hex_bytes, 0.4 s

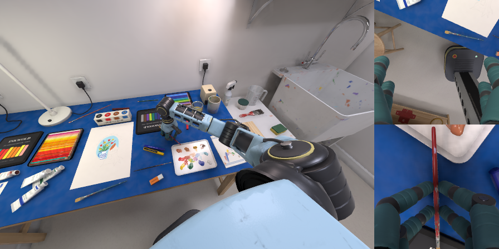R -91 583 421, 1 100 0, -71 1 -70, 3, tips 19 -11 130, 19 9 131, -19 10 131, -19 -10 131. L -502 209 77, 0 100 0, 83 0 56, 112, tips 19 66 131, 19 -66 131, -19 -66 131, -19 66 131. Base. Head -34 49. Camera 613, 0 75 66, 100 0 0

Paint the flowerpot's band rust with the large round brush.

7DC7EC7FB7EC7F385CFFF800800800800800800800800800800800800800800800800800800000800800800800800800800800800800800800800800800800800
